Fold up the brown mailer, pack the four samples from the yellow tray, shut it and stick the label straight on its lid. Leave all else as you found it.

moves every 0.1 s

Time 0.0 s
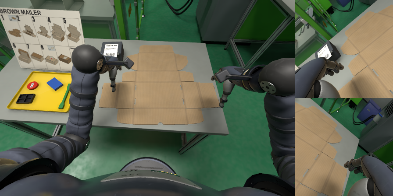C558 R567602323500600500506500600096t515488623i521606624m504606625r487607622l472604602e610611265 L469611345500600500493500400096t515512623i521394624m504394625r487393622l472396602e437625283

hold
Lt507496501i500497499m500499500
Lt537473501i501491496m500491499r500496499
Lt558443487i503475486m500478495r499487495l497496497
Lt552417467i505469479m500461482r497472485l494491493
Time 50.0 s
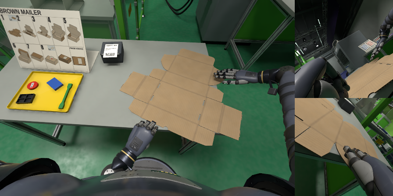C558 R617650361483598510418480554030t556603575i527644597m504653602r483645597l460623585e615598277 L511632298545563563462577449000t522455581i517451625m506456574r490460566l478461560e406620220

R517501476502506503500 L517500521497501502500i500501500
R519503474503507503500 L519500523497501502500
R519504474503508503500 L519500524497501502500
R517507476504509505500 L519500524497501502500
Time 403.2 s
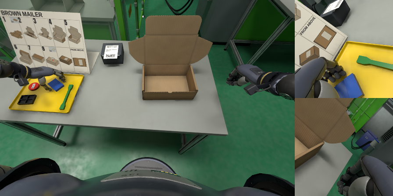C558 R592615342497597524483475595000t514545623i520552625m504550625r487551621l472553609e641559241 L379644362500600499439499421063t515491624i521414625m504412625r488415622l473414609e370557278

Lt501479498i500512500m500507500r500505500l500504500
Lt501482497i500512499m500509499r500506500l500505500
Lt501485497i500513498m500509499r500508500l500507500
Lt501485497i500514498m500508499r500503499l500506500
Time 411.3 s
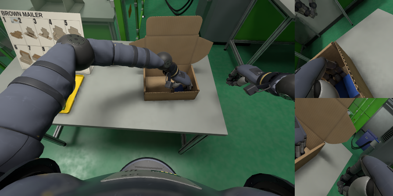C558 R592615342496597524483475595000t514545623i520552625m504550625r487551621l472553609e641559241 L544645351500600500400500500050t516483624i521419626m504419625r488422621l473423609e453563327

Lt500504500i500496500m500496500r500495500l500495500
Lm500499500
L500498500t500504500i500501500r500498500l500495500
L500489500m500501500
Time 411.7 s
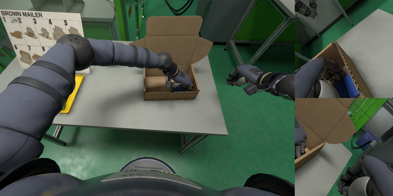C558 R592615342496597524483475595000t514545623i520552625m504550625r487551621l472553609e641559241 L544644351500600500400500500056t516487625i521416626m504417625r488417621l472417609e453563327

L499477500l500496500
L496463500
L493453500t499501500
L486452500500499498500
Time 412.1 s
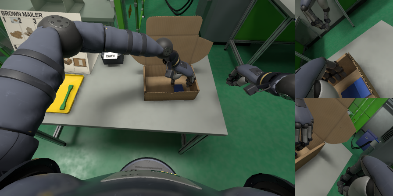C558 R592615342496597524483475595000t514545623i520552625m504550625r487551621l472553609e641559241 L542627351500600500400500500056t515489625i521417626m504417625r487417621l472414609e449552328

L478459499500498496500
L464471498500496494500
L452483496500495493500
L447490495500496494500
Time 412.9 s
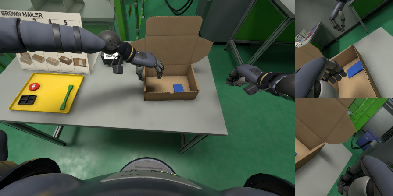C558 R592615342496597524483475595000t514545623i520552625m504550625r487551621l472553609e641559241 L503613348518598503402518488057t515489625i521417626m504417625r487417621l472414609e405544316

L447499496500494495500t500502500i500498500m500498500r500498500l500498500
L448500497500492497500
L449501497500490498500r500498500
L449501498501489498500
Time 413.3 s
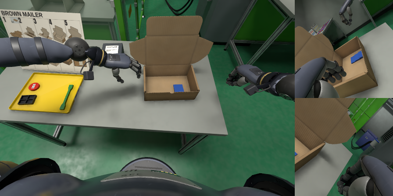C558 R592615342496597524483475595000t514545623i520552625m504550625r487551621l472553609e641559241 L480613347523597507406524475060t515490625i521416626m504416625r487415621l472412609e385547301

L449502499501489498500
L449503499501489498500
L449504498500489499500
L449503498500489499500
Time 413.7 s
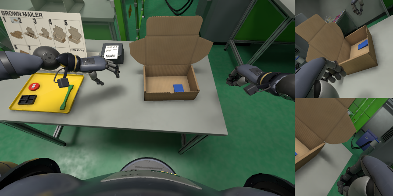C558 R592615342496597524483475595000t514545623i520552625m504550625r487551621l472553609e641559241 L458614347524596512413527459060t515491625i521416626m504415625r487415621l472412609e372551282

L449502498501489498500
L449503498501489498500
L448504499501489498500
L448505500501489498500
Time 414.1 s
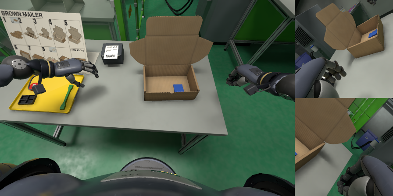C558 R592615342496597524483475595000t514545623i520552625m504550625r487551621l472553609e641559241 L438615346525595518420530448060t515491625i521416626m504415625r487415621l472412609e366553263

L448505500501489498500t500503500i500498500m500498500r500498500l500498500
L448504498501489498500
L448503496501488499500
L450502496499487500500
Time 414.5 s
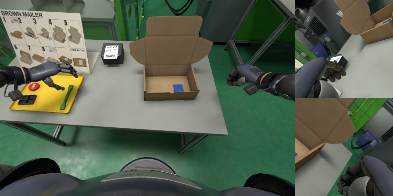C558 R592615342496597524483475595000t514545623i520552625m504550625r487551621l472553609e641559241 L412617345523594524433534433065t515493625i521414626m504414625r487413621l472410609e364554249

L452502496498486500500
L453504496497485501500e501502479
L454505495495484502500
L454505493495484502500
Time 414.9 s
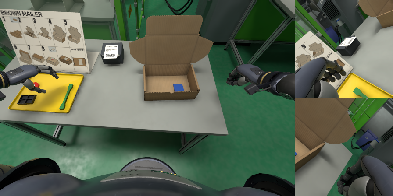C558 R592615342496597524483475595000t514545623i520552625m504550625r487551621l472553609e641559241 L391618343516596523450528418065t515493625i521414626m504414625r487413621l472410609e364553240

L453506493495484502500
L455506494496484503500
Re499500500 L457507496496484503500t500502500i500497500m500497500r500497500l500498499e501499494
L459507497495484502500
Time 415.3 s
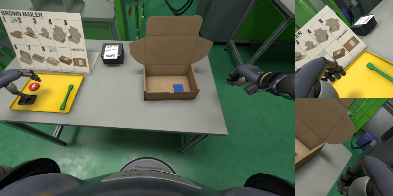C558 R592615342497597524483475595000t514545623i520552625m504550625r487551621l472553609e641559241 L371622341508598520471521407067t515494625i521412626m504412625r487412622l472411609e364553236

L461507497495484502500i500498500m500498500r500498500
L465508498496485503500
L468509500496485503500
L471514502492486502500
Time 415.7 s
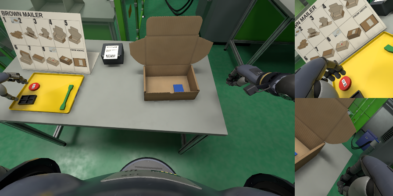C558 R592615342496597524483475595000t514545623i520552625m504550625r487551621l472553609e641559241 L355626340501599513493513401069t515495625i521411626m504411625r487411622l473412610e364551237

L475518503489488501500
L481518504490491500500
L487514503493494500500
L494507501497497501500
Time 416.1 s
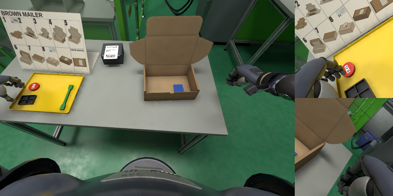C558 R592615342497597524483475595000t514545623i520552625m504550625r487551621l472553609e641559241 L348633341501600501505501400069t515495625i521411626m504411625r487411622l473412610e364552246

L498502500499499501500
hold
hold
L502503499i500499500r500502500l499498499
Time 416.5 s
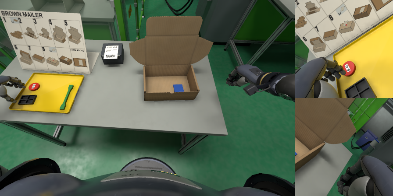C558 R592615342497597524483475595000t514545623i520552625m504550625r487551621l472553609e641559241 L348633341500600500505500400069t515495625i521411626m504411625r487411621l473412610e364552246

L504507498t501495500i500502500m500502500
L504511498t500499500r500501500
L504514498500501500500t501493500i500503500m500502500
L502517499t500501500i500501500m500501500
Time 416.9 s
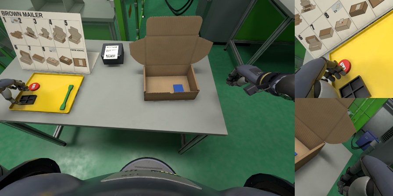C558 R592615342497597524483475595000t514545623i520552625m504550625r487551621l472553609e641559241 L349639340500600500505500400063t515491625i521413626m504413625r487412621l473414610e364552247

L500517499m500499500
L499514500i500499500m500499500
L499510499
L500505499
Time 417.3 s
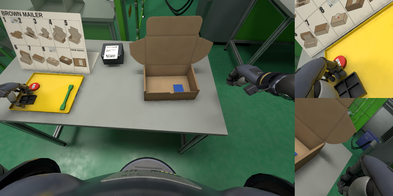C558 R592615342497597524483475595000t514545623i520552625m504550625r487551621l472553609e641559241 L349644340500600500505500400066t515493625i521413626m504412625r487412621l473414610e364553250

hold
hold
L500500501t500497500i500503500m500504500r500504500l500500499
L500500503t500489500i500511500m500512500r500512500l500508499
Lt500489500m500512500r500512500
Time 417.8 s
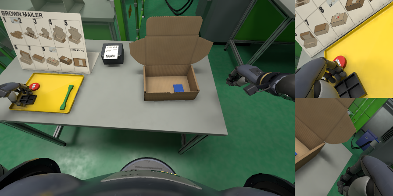C558 R592615342497597524483475595000t514545623i520552625m504550625r487551621l472553609e641559241 L349644340500600500505500400054t515488625i521419626m504419625r487419622l473419611e364554251

Lt500490500i500511500m500510500r500510500
Lt500496500i500500499m500500499r500503500l499501499
Lt501488498i500503499m500500499
L500498500t501479496i500506499m500502499r500502500
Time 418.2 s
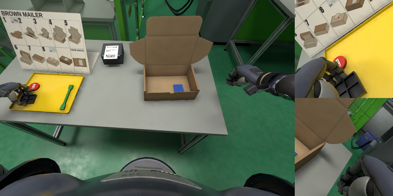C558 R592615342497597524483475595000t514545623i520552625m504550625r487551621l472553609e641559241 L349644341500600500505500400049t516484625i521421625m504421625r487423622l472422609e364554251

L500489500i500508499
L501478500501500500500t500480496i500512498m500508499l500504500
L507468500504504500500i500513498
L514462500507509500500r501504499e499495476
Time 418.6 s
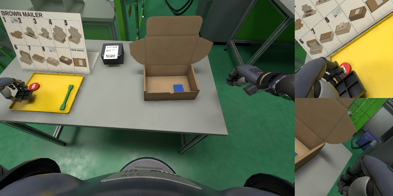C558 R592615342497597524483475595000t514545623i520552625m504550625r487551621l472553609e641559241 L350636341500600503502503400047t516483624i521421625m504422625r487423622l472425609e364552246

L523466499509512499500
L531474499509513498500
L535483501507515498500
L536488504505516498500
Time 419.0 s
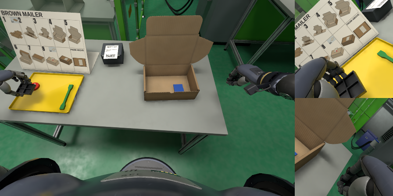C558 R592615342497597524483475595000t514545623i520552625m504550625r487551621l472553609e641559241 L365623341504599516480516403047t516484624i521422625m504422625r488423622l472426609e364550238

L537492505504516498500
L539493506504516498500
Re499500500 L541493505504517497500e499507506
L543493505503517497500
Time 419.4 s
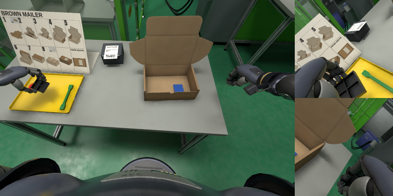C558 R592615342497597524483475595000t514545623i520552625m504550625r487551621l472553609e641560241 L382620344511597520457523413047t516484624i521422625m504422625r488423622l472426609e364552239

L544494507504516498500t499480496
L544496507504516498500
L543495508504516498500
L543496508503516498500
